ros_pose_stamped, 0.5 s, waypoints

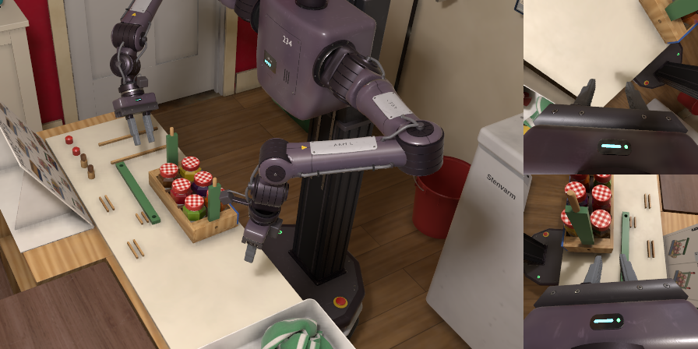R 444 -165 132, 7 65 -75, 98 8 16, 32. L 393 330 139, 0 -18 -98, -76 -63 11, 55. Base. Camera 1030 1237 1280, -44 -63 -64, -85 53 7
right_pose: {position: {x: 0.4439, y: -0.1647, z: 0.1317}, orientation: {x: -0.614, y: -0.707, z: -0.287, w: 0.201}}
right_gripper: {position: 0.0318}
left_pose: {position: {x: 0.3933, y: 0.3301, z: 0.1390}, orientation: {x: 0.903, y: -0.420, z: 0.039, w: 0.080}}
left_gripper: {position: 0.0554}
base: {forward: 0.0000, left: 0.0000, turn_left: 0.000}

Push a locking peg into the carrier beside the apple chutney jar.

right_pose: {position: {x: 0.5243, y: -0.2255, z: 0.1105}, orientation: {x: -0.567, y: -0.817, z: -0.061, w: -0.085}}
left_pose: {position: {x: 0.3931, y: 0.3297, z: 0.1389}, orientation: {x: 0.903, y: -0.420, z: 0.039, w: 0.080}}
base: {forward: 0.0006, left: -0.0003, turn_left: 0.000}
